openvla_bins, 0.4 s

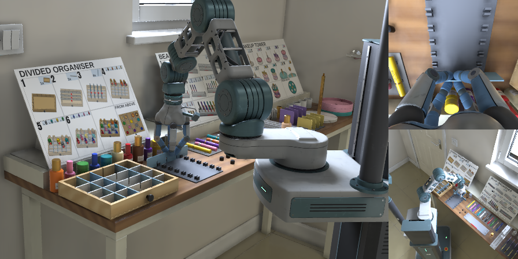R -76 67 1676, -5 96 29, -99 -2 -11, 9, tips 0 -14 158, 14 0 158, 0 14 158, -15 0 157. Base. Camera 589, 5 -96 -29

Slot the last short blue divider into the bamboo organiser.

129 112 123 128 128 128 0 128 133 125 121 128 124 128 121 124 135 128 125 128 128 128
